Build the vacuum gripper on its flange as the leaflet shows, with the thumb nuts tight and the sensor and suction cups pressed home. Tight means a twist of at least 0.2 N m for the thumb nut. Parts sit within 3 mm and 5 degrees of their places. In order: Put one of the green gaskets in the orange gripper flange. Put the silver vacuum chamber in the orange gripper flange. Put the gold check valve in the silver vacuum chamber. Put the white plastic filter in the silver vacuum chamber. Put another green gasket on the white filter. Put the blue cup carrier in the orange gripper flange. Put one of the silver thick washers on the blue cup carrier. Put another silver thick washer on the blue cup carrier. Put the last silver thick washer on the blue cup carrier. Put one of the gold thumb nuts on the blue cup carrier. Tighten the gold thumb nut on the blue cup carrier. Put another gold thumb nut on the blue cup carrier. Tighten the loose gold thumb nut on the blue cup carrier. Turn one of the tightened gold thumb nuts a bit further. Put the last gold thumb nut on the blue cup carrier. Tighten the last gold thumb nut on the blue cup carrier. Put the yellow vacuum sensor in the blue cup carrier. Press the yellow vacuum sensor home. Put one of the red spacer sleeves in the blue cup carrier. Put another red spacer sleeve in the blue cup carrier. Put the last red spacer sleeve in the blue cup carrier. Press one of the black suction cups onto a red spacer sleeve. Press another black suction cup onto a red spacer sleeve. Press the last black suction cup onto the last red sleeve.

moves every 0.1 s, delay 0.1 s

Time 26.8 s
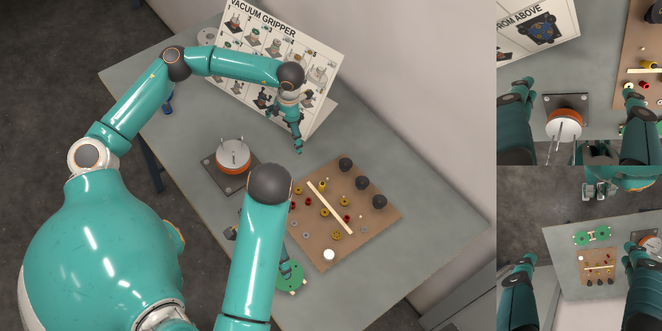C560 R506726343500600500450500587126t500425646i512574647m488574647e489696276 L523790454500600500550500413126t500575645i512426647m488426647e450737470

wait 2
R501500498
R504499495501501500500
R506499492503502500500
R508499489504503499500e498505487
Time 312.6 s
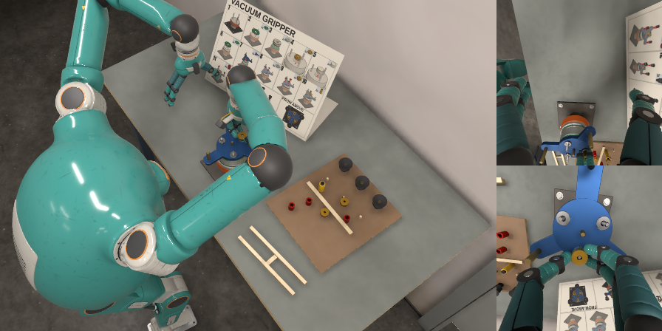C560 R493785447499600500429500571017t500481645i512515646m488516647e508710376 L456781486499600500582501557126t500584640i512417641m488417641e393726526

Rt500506498i500497499m500496499
Rt500499500i500499500m500500501
Rt500498500i500502500m500502500
R500500500t500497500i500503500m500503500
Rt500497500i500504500m500504500
Rt500496500i500505500m500507500
Rt500498500i500505500m500505500
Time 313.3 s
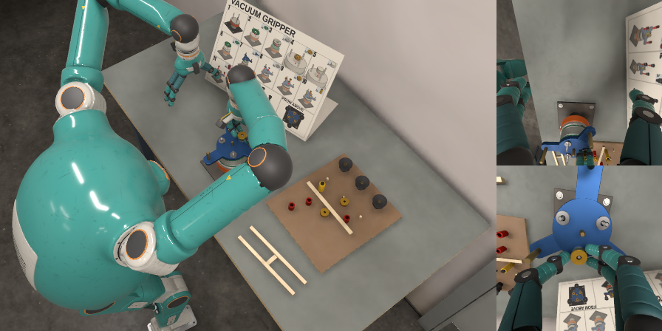C560 R493785447499600500429500570023t500477646i512518646m488518647e508710376 L456781486499600500582501557126t500584640i512417641m488417641e393726526

Rm500503499
hold
Rt500501500
R500499500
R500497500
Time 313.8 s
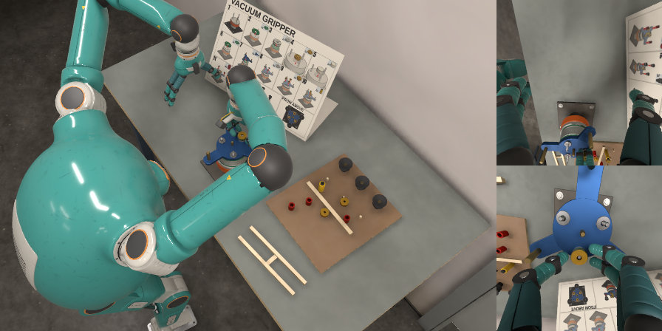C560 R493785447499600500429500570030t500475646i512522646m488523646e508710376 L456781486499600500582501557126t500584640i512417641m488417641e393726526

R500495500
R500495500
R500496501500493500500
R500498501500480500500e501501501
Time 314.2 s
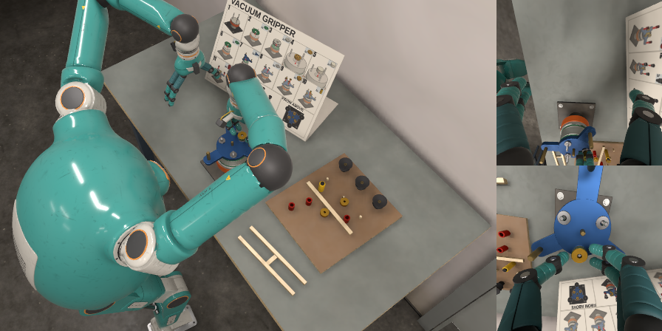C560 R493783447500600500429500570029t500476646i512522646m488523646e508709375 L456781486499600500582501557126t500584640i512417641m488417641e393726526

R500500500500467500500
R500500500500455500500
R500501500500449500500
R501500501500447500500
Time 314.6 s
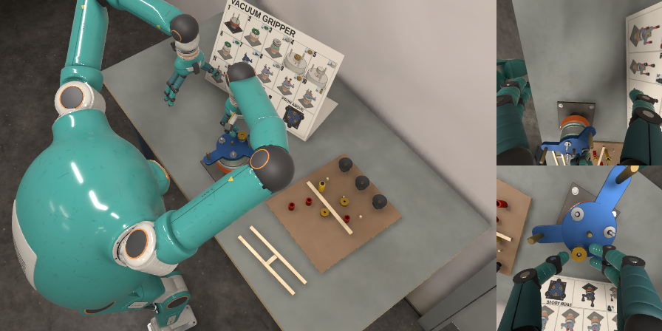C560 R493783447500600500409500541029t500476646i512522646m488523646e509712375 L456781486499600500582501557126t500584640i512417641m488417641e393725526

R500500501500447500500
R500500501500446500500
R500500501500446500500e505510501
R500500501500446500500 Le500504501
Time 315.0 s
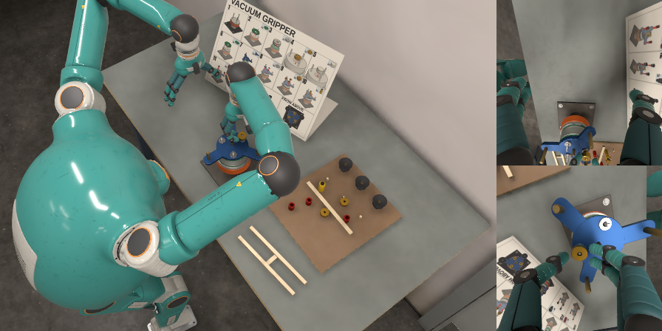C560 R493783447500600500411500455029t500476646i512522646m488523646e513718376 L456781486499600500582501557126t500584640i512417641m488417641e393725526

R499500500500447500500e504510501
R499501499500446500500
R499498501501446500500
R500501500500447500500
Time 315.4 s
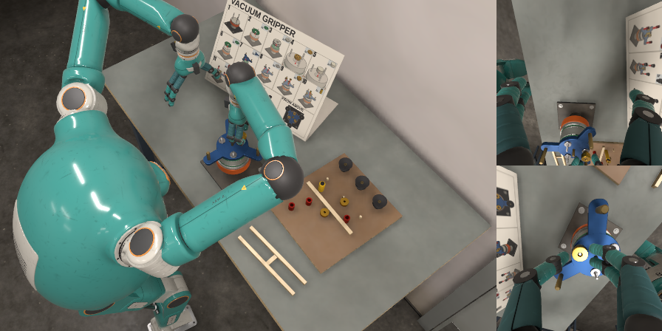C560 R492783447500600500470500405029t500476646i512522646m488523646e515722376 L456781486499600500582501557126t500584640i512417641m488417641e394727526

R499501500500447500500e503508502
R499500500500447500500
R499500500500447500500
R500502499500447500500
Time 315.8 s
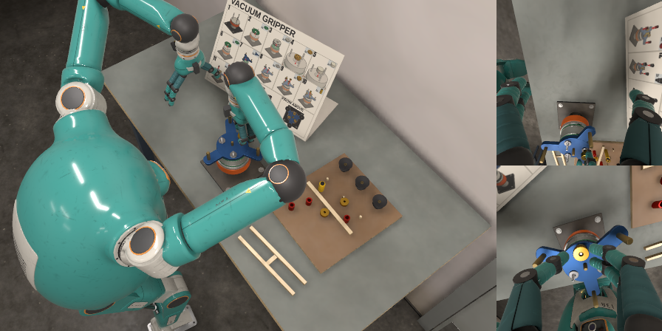C560 R492782447500600500547500412029t500476646i512522646m488523646e516726377 L456781486499600500582501557126t500584640i512417641m488417641e393726526

R500500499500446500500
R500499499500446500500e502506501
R499500500500447500500
R500500499500446500500
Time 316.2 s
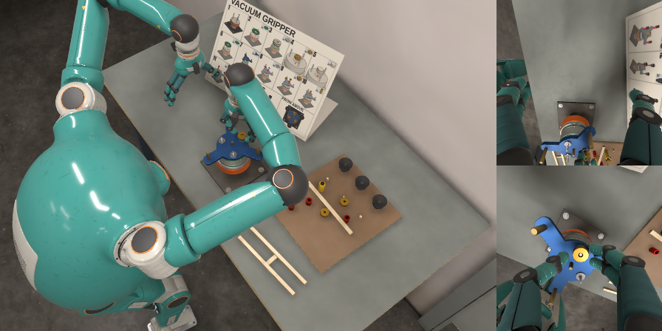C560 R492783447500600500596500472029t500476646i512522646m488523646e518731377 L456781486499600500582501557126t500584640i512417641m488417641e393727526

R500499499500446500500
R500500499500447500500e501507501
R500500500500447500500 Le500498500
R500500501500446500500
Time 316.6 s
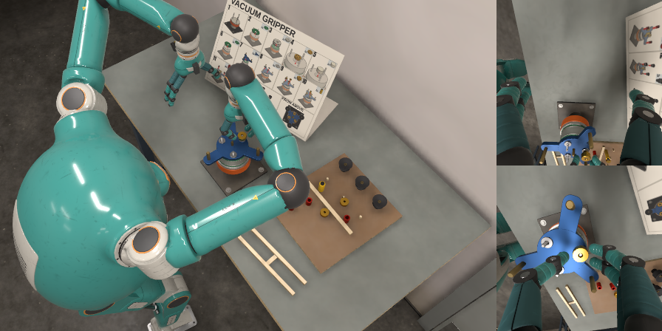C560 R492783446500600500588500548029t500476646i512522646m488523646e519735377 L456781486499600500582501557126t500584640i512417641m488417641e393726526

R501504499499451500500e502509502
R501497500500460500500
R500501499500473500500
R500504500500488500500
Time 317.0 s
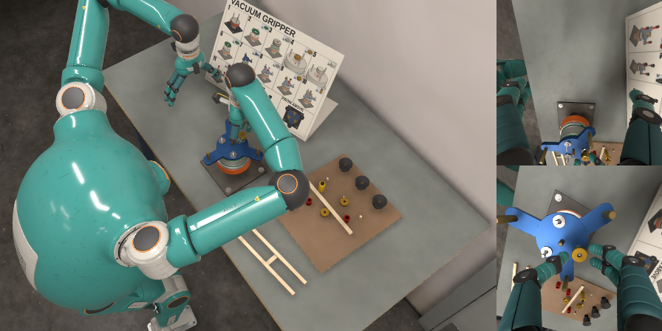C560 R492783446500600500534500594029t500476646i512522646m488523646e519737378 L456781486499600500582501557126t500584640i512417641m488417641e394726526

R500505501
R500505500
R500503500
hold
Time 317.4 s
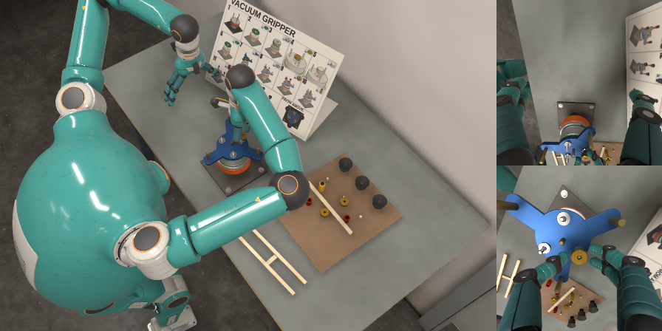C560 R492784447500600500524500597029t500476646i512522646m488523646e520739378 L456781486499600500582501557126t500584640i512417641m488417641e394726526

R500501500
hold
R500500500
Rt500505500i500496500m500496500
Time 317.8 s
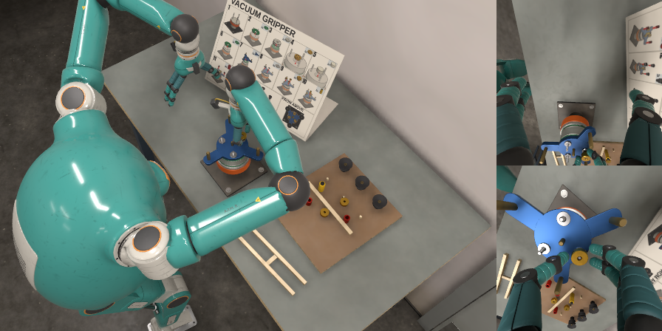C560 R492785447500600500524500597029t500476646i512522646m488523646e520739378 L456781486499600500582501557126t500584640i512417641m488417641e394726526

hold
Rt500506500i500496500m500496500
Rt500501500i500496500m500496500
Ri500496500m500496500
Ri500496500m500495500
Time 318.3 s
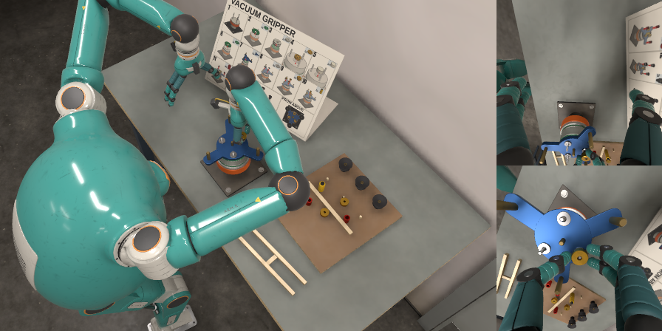C560 R492785446500600500524500597021t500480646i512518646m488519646e520739378 L456781486499600500582501557126t500584640i512417641m488417641e394726526

Ri500496500m500501500
Ri500496500m500501500
Rt500503499i500499500m500498499
Rt500507498i500497499m500494499
Rt500508497m500494498
Rt500507498m500495499
R500500500500507500500i500496498m500495498
R500500500500520500500t500508497i500495498m500494498
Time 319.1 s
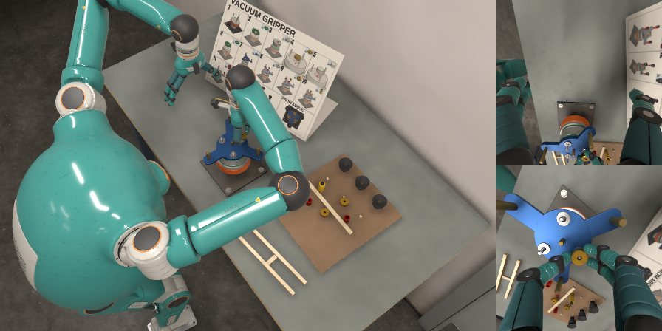C560 R492785447500600500524500597018t500481646i512515647m488517647e520739378 L456781486499600500582501557126t500584640i512417641m488417641e394726526

R500500500500533500500
R499500500500544500500
R499500500500551500500e498490498
R499500500500554500500
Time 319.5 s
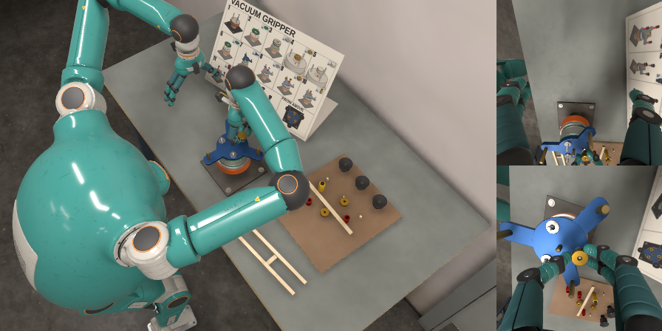C560 R492785447500600500564500577017t500481645i512515646m488517647e520738378 L456781486499600500582501557126t500584640i512417641m488417641e394726526

R499500501500554500500t500508498i500494498m500492498
R499500501500553500500t500509497i500493497m500491497
R499500501500554500500t500510497i500492497m500490497
R499500501500554500500e497490499
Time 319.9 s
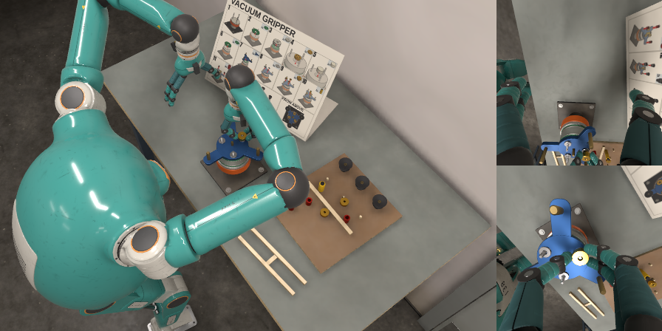C560 R492785447500600500600500508017t500482645i512515646m488517647e519734378 L456781486499600500582501557126t500584640i512417641m488417641e393726526

R500500500500554500500 Le500502501
R499500500500553500500
R499500500500553500500e497490499
R499500501500553500500
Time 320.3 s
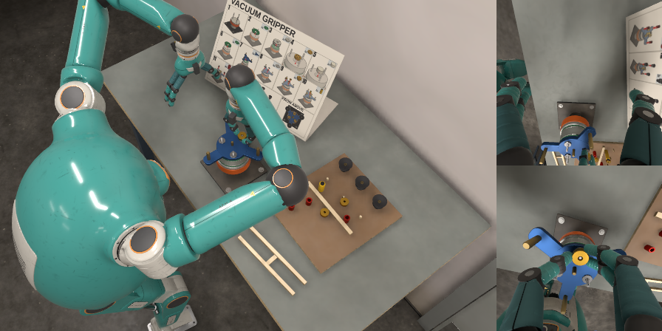C560 R492785447500600500575499434017t500482645i512515646m488517647e518731377 L456782486499600499582501557126t500584640i512417641m488417641e394727526

R499500501500554500500
R499500500500554500500
R499500500501554500500e496488498
R499500500500554500500 Le500502500
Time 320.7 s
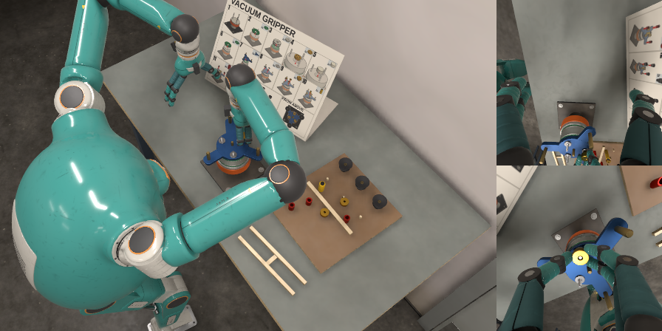C560 R492785447500600499506499400017t500482645i512515646m488517647e516726377 L456781486499600500582501557126t500584640i512417641m488417641e394726526

R499500501500554500500e495488500
R499500501500554500500 Le500505501
R499497501500553499500t500509497i500492498e493484498
R500500500500553500500i500490497
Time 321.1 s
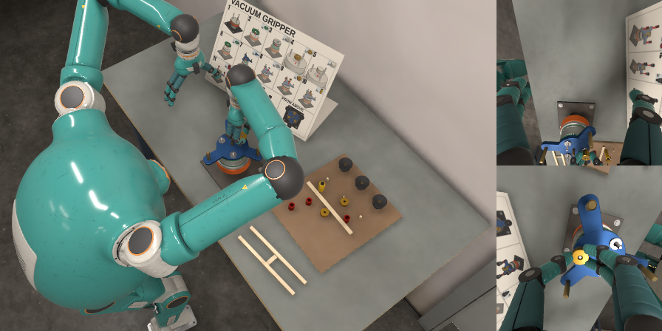C560 R493785447500600499432500426014t500483645i512514646m488514646e514721376 L456781486500600500582501557126t500584640i512417641m488417641e393725526

R500499500500554500500i500491497
R499500500500554500500t500509497i500492497m500494498
R499500500500554500500t500510496m500493498
R499500500500553500500
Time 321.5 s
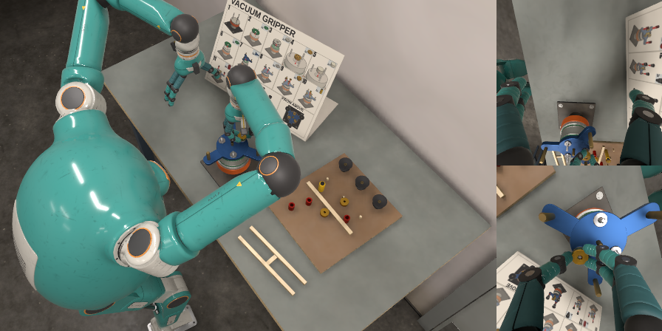C560 R493785447500600499401500487014t500483645i512513646m488514646e512717376 L456781486499600500582501557126t500584640i512417641m488417641e393726526

R499499500500549500500i500492497e492486499
R499500500500541500500
R499500500500527500500
R499499500500512500500t500509496i500493497m500495498
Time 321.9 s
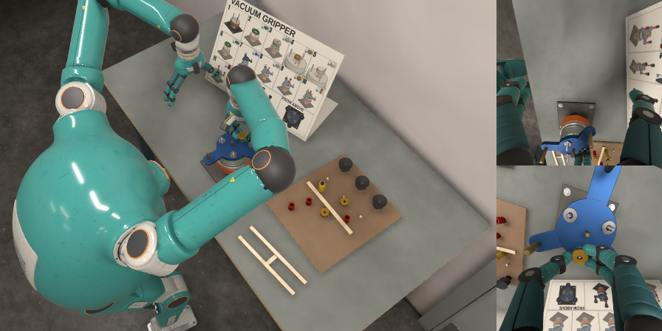C560 R493785447500600500422500562014t500482646i512513646m488514646e509712376 L456781486499600500582501557126t500584640i512417641m488417641e393726526

Rt500511496i500492497m500494498
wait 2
Rt500505498i500496498m500497499
Rt500500499i500501500m500499500
Rt500498500i500502500m500502500
R500500500t500498500i500503500m500503500
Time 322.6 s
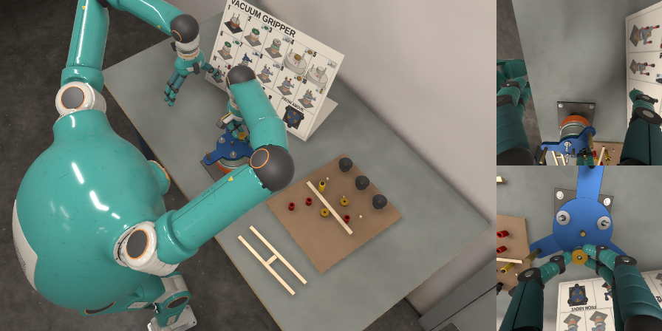C560 R493785447500600500429500570015t500481646i512513646m488514646e509711376 L456781486499600500582501557126t500584640i512417641m488417641e393726526

Rt500497500i500504500m500504500
Rt500495500i500508500m500507500
hold
Rt500498500m500505500
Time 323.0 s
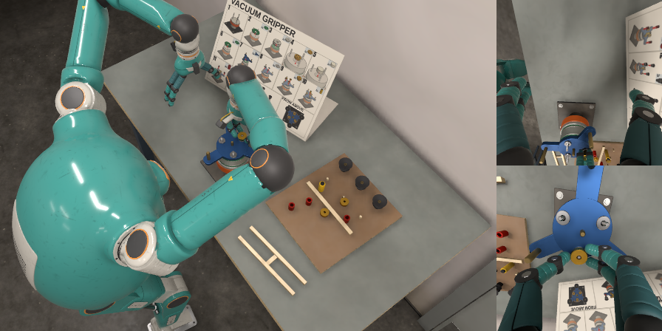C560 R493785447500600500429500570023t500477646i512518646m488518646e509711376 L456781486499600500582501557126t500584640i512417641m488417641e393726526

hold
Rt500501500
R500499500
R500497500
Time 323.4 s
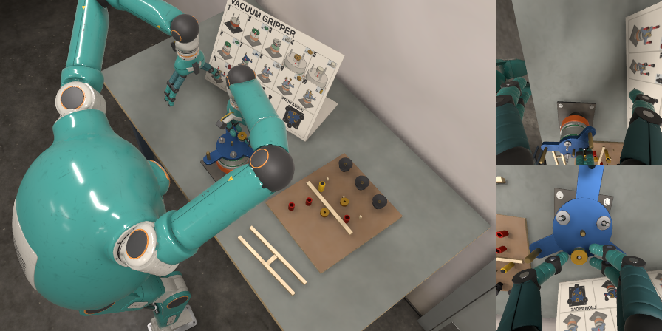C560 R493785447500600500429500570030t500475646i512523646m488523646e509711376 L456781486499600500582501557126t500584640i512417641m488417641e393726526

R500495500
R500495500
R500496500500494500500
R500498500500481500500
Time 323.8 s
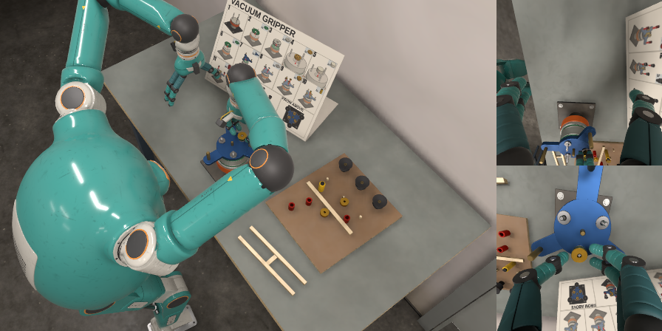C560 R493783447500600500428500570030t500476646i512523646m488523646e508710375 L456781486499600500582501557126t500584640i512417641m488417641e393726526

R500500500500468500500
R500500501500457500500
R500500501500451500500
R500500501500449500500
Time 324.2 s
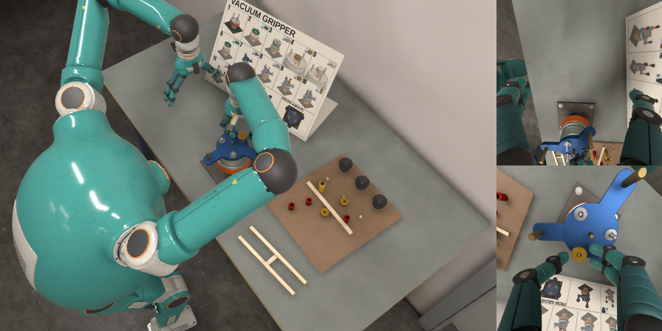C560 R493783447500600500403500525030t500476646i512523646m488523646e510714375 L456781486499600500582501557126t500584640i512417641m488417641e393726526

R500500501500448500500e505510501
R500500501500449500500
R500501500500449500500
R500500501500449500500
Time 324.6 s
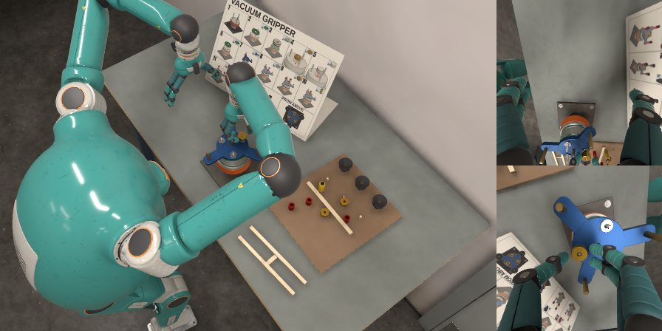C560 R492783447500600499413500451030t500476646i512523646m488523646e513719376 L456781486499600500582501557126t500584640i512417641m488417641e394727526

R500501500500448500500e504509501
R499500501500448500500
R499500500500449500500
R499500500500449500500
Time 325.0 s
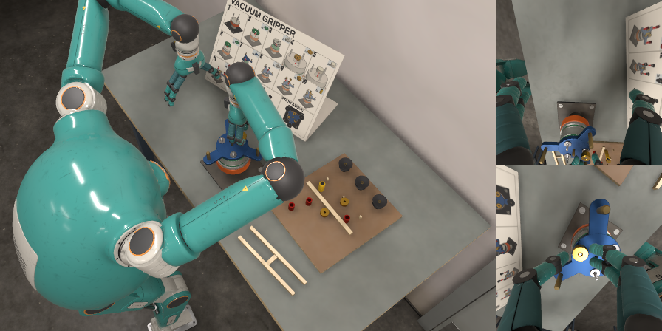C560 R492783448500600500472500404030t500476646i512523646m488523646e515723376 L456781486499600500582501557126t500584640i512417641m488417641e394727526

R500500500500449500500
R500500500500449500500e503508501
R500500500500449500500
R499500499500449501500
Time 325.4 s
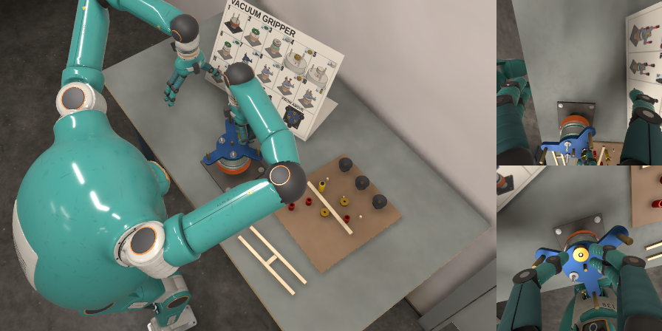C560 R492783447501600500546500411030t500476646i512523646m488523646e517727377 L456781486499600500582501557126t500584640i512417641m488417641e394727526

R499500499500449500500
R500500500500449500500e502506501
R499500500500453500500 Le499499500
R499500499500461500500
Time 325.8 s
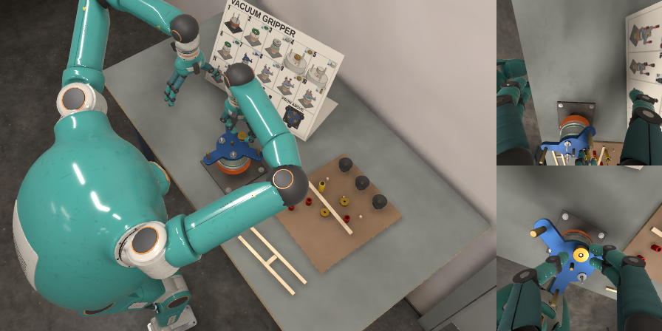C560 R492783447500600500594500467030t500476646i512523646m488523646e518731377 L456781486499600499582501557126t500584640i512417641m488417641e394727526

R499500500500474500500
R500507500499488500500
R501505501500497500500
R500504500
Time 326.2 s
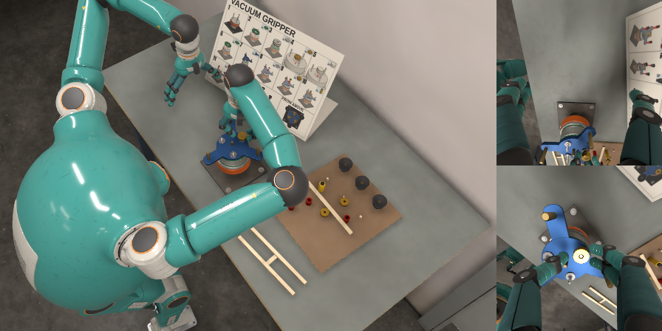C560 R492784447500600500600500498030t500476646i512523646m488523646e518733378 L456781486499600500582501557126t500584640i512417641m488417641e393727526

R500503499
hold
hold
hold
R500500502
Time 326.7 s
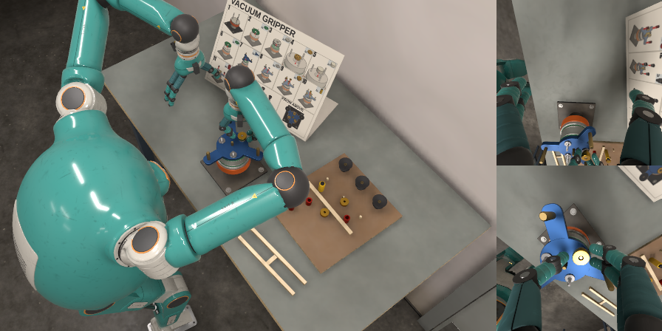C560 R492785447500600500600500498030t500476646i512523646m488523646e519733377 L456781486499600500582501557126t500584640i512417641m488417641e393726526

hold
R499500501
hold
hold
hold
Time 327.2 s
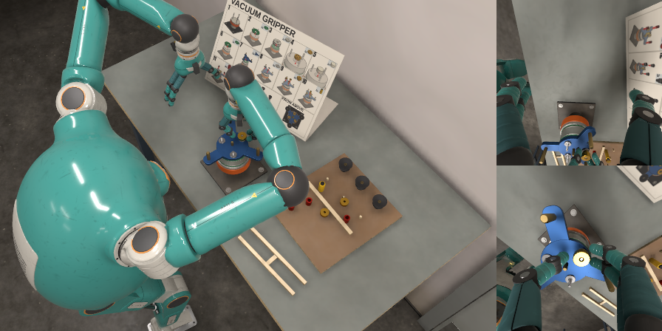C560 R492785447500600500600500498030t500476646i512523646m488523646e518733378 L456781486499600500582501557126t500584640i512417641m488417641e393726526

Rt500505500i500496500m500495500
hold
Rt500505500i500496500
Rt500505500i500496500m500501500
Rt500505500i500496500
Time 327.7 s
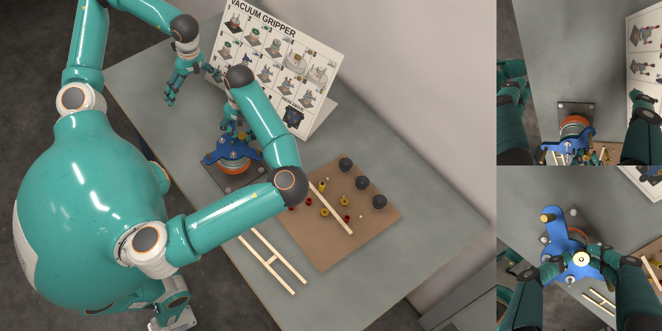C560 R492785447500600500600500498022t500481646i512519646m488521647e518733378 L456781486499600500582501557126t500584640i512417641m488417641e393726526

Rt500505500i500496501
Rt500500499i500499501
Rt500509496i500494497m500491497
Rt500518492i500486494m500483495
Rt500525487i500481491m500479492
Ri500483493
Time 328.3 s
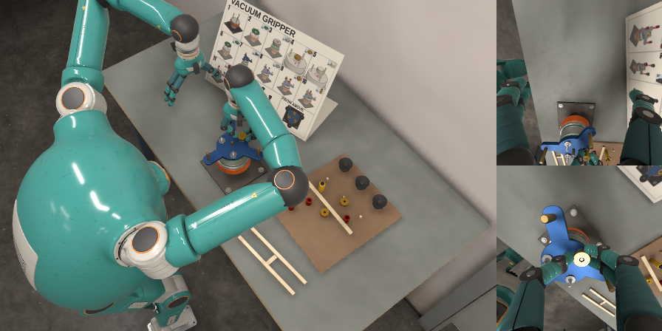C560 R492785447500600500600500498016t500484645i512515646m488520646e518733378 L456781486499600500582501557126t500584640i512417641m488417641e393726526

Rt500524488m500480493
hold
hold
R501499500500504500500
R500499500500511500500
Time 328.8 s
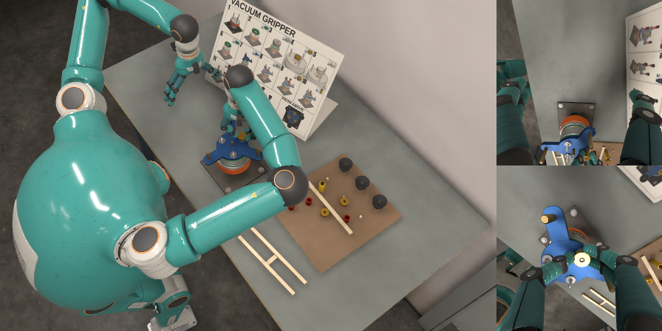C560 R491785447500600500600500497014t500486645i512514646m488520646e518733378 L456781486499600500582501557126t500584640i512417641m488417641e393726526

R500499500500518500500
R500499500500525500500
R500499500500528500500
R500499500500529500500
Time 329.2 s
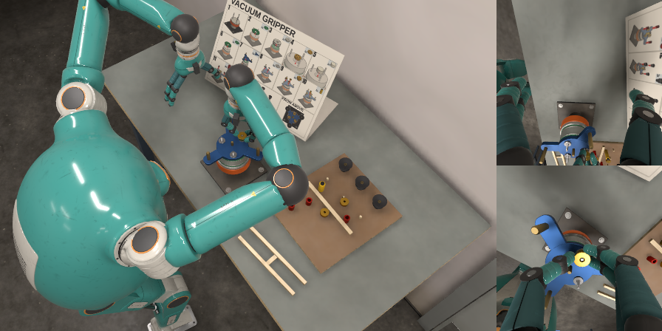C560 R492785448500600500595500467014t500486645i512514646m488520646e518732378 L456781486499600500582501557126t500584640i512417641m488417641e393726526

R500499500500529500500
R499499500500529500500
R499499499500529500500
R499499499501529500500m500479492
